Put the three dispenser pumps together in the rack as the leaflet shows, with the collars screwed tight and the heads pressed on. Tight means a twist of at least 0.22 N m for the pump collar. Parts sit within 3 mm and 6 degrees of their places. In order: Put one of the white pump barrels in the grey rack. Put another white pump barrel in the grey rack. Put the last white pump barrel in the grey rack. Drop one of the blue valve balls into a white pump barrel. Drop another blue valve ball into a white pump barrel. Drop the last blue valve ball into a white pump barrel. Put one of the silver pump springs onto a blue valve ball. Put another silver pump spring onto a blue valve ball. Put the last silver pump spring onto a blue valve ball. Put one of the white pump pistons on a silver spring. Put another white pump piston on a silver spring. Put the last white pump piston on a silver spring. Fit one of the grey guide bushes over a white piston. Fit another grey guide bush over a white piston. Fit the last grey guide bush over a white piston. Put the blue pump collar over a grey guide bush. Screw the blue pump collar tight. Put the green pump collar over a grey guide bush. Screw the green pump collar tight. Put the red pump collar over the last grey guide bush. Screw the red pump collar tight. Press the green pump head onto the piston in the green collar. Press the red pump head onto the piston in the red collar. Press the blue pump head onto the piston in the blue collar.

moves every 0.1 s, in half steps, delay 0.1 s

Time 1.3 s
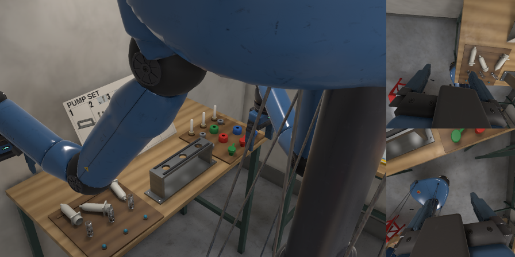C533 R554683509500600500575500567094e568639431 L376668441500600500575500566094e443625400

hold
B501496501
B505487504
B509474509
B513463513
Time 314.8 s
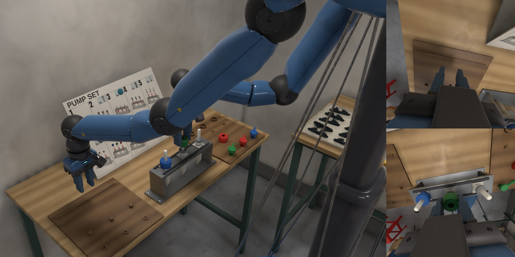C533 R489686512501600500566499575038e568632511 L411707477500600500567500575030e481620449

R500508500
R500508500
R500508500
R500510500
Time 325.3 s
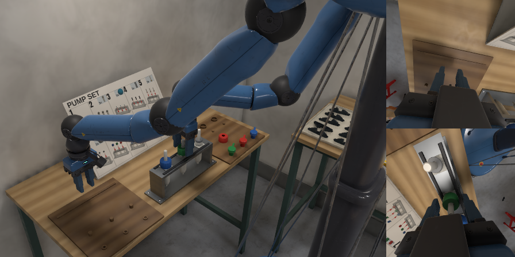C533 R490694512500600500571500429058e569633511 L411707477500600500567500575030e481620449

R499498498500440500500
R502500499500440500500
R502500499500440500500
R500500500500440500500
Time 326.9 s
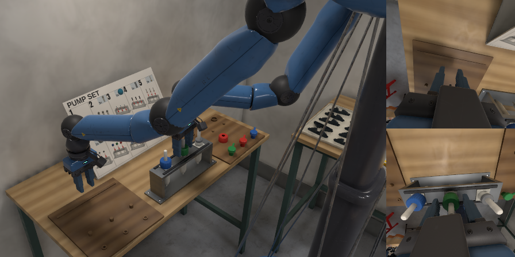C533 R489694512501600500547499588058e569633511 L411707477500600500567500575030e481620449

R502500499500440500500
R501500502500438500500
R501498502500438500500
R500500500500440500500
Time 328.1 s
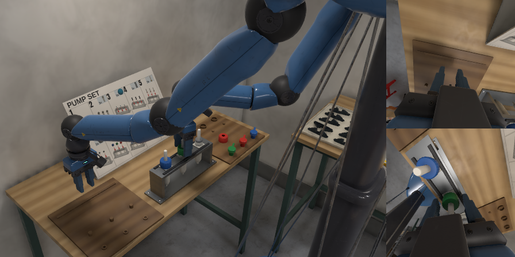C533 R489694512500600501452500588058e569633511 L411707477500600500567500575030e481620449

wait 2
R500498497500500500496
hold
R500500500
R501500502500500500496
hold
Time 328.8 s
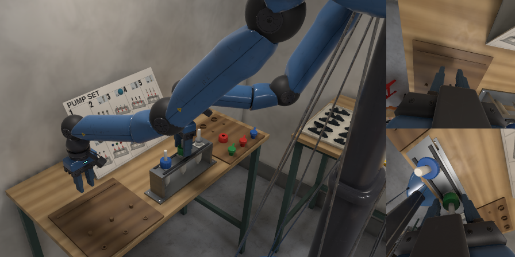C533 R489694512500600501452500587050e569633511 L411707477500600500567500575030e481620449

R500500500500500500496
hold
R500498500500500500496
hold
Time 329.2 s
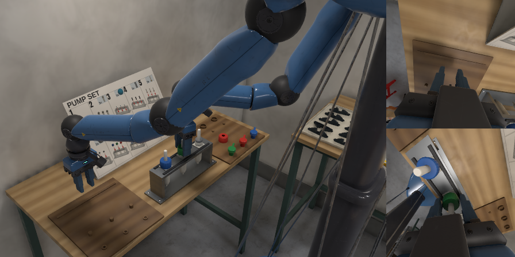C533 R489694512500600501452500587042e569633511 L411707477500600500567500575030e481620449

R500500500500500500496
hold
R500500500500500500496
hold
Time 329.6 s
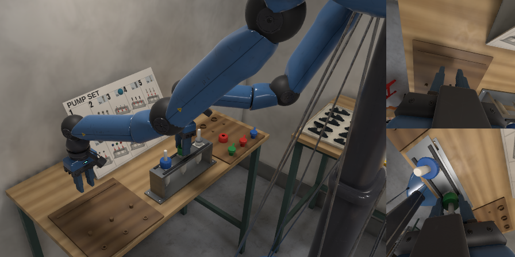C533 R489694512500600501452500587038e569633511 L411707477500600500567500575030e481620449

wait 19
R500500500500514500500
R500500500500544500500
R500500500500568500500
R500500500500576500500
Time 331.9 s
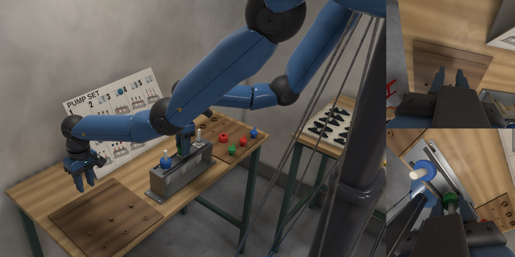C533 R489694512500600500472500596038e569633511 L411707477500600500567500575030e481620449

R502500499500578500500
R502500499500578500500
R502500499500578500500
R502500499500578500500
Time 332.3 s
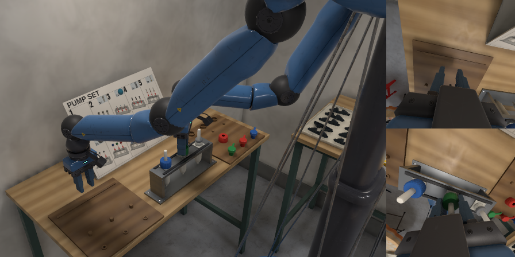C533 R489694512501600500531499595038e569633511 L411707477500600500567500575030e481620449

R502500499500578500500
R500500500500578500500
R500500500500578500500
R500500500500578500500
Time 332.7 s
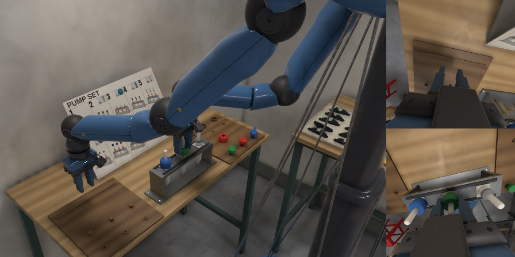C533 R489694512501600500579499561038e569633511 L411707477500600500567500575030e481620449

R502500499500578500500
R502500499500578500500
R502500499500578500500
R500500500500578500500
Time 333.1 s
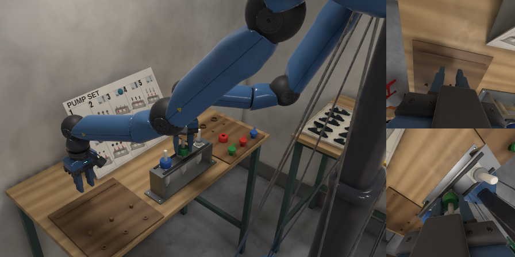C533 R489695512501600500600499506038e569633511 L411707477500600500567500575030e481620449

R500500500500580500500
R500500500500580500500
R500500500500578500500
R500500500500578500500
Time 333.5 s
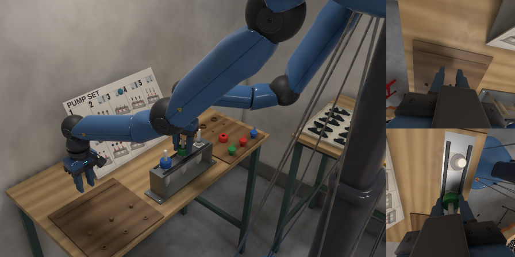C533 R489695512501600500586499449038e569633511 L411707477500600500567500575030e481620449

R500500500501578502500
R500500500501566502500
R500500500500536500500
hold
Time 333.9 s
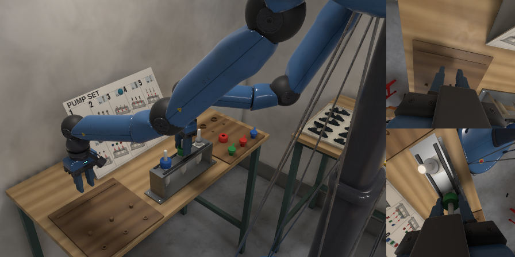C533 R490695512500600500549500413038e569633511 L411707477500600500567500575030e481620449

hold
R500500500500500500520
hold
hold
hold
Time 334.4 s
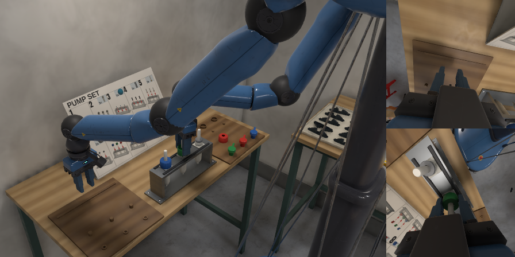C533 R489695512500600500548500412045e569633511 L411707477500600500567500575030e481620449

hold
hold
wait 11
R500498500500490500500
R500498500500466500500
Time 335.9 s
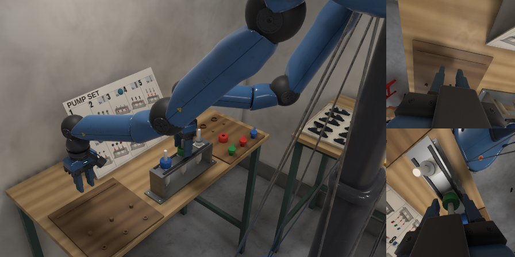C533 R489695512500600500549500413058e569633511 L411707477500600500567500575030e481620449

R500500500500448500500
R500500500500440500500
R502500499500438500500
R502500499500440500500
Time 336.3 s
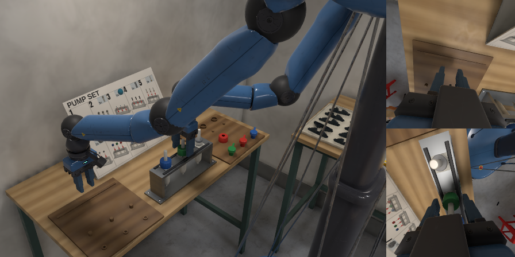C533 R489695512500600500579500438058e569633511 L411707477500600500567500575030e481620449

R500500500500440500500
R500498500500440500500
R500498500500440500500
R500500500500440500500
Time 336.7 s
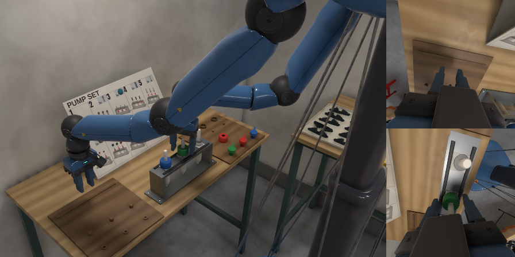C533 R489695512500600500598500480058e569633511 L411707477500600500567500575030e481620449

R500500500500440500500
R500500500500440500500
R500500500499440498500
R501498502499440498500
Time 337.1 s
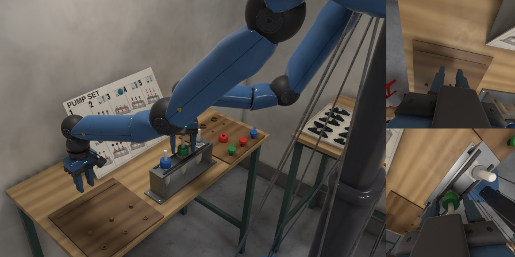C533 R489695512501600500597499526058e569633511 L411707477500600500567500575030e481620449

R501498502500440500500
R502500499500438500500
R502500499500438500500
R500500500500440500500
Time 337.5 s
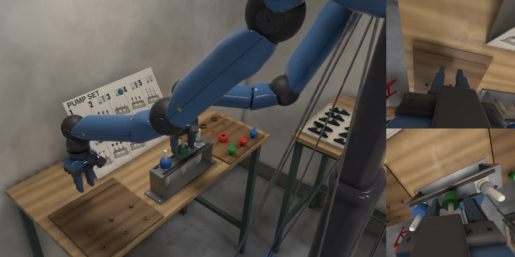C533 R489695512501600500574499567058e569633511 L411707477500600500567500575030e481620449

R500500500500440500500
R500498500500440500500
R502498499500440500500
R502500499500440500500
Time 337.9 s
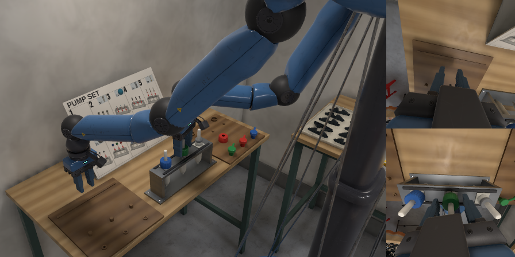C533 R489695512501600500537499593058e569633511 L411707477500600500567500575030e481620449

R500500500500440500500
R500500500500440500500
R500500500500440500500
R500500500500440500500
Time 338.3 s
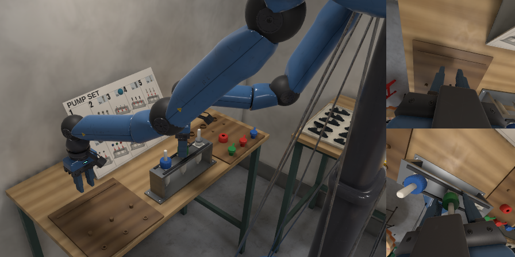C533 R489695512500600501491499600058e569633511 L411707477500600500567500575030e481620449

R500498500500440500500
R500498500500448500500
R500500500500472500500
hold
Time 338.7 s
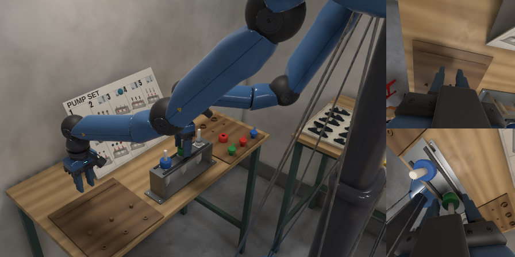C533 R489695512500600501453500588058e569633511 L411707477500600500567500575030e481620449

hold
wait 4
R502498499500500500496
hold
R500500500
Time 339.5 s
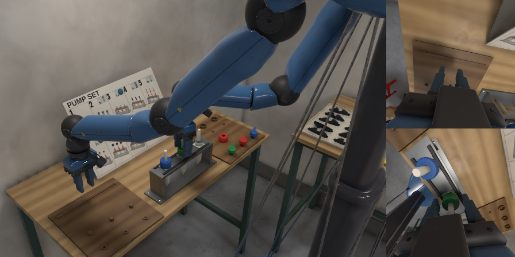C533 R489695512500600501452500588056e569633511 L411707477500600500567500575030e481620449

R500500500500500500496
hold
R500500500500500500496
hold
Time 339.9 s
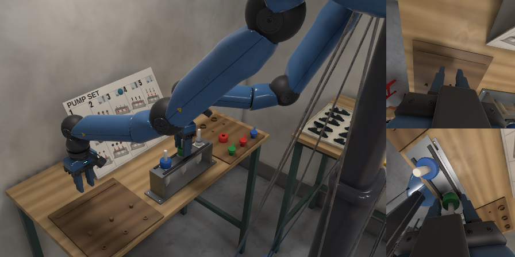C533 R489695512500600501452500588046e569633511 L411707477500600500567500575030e481620449

R500498500500500500496
hold
R500500500500500500496
hold
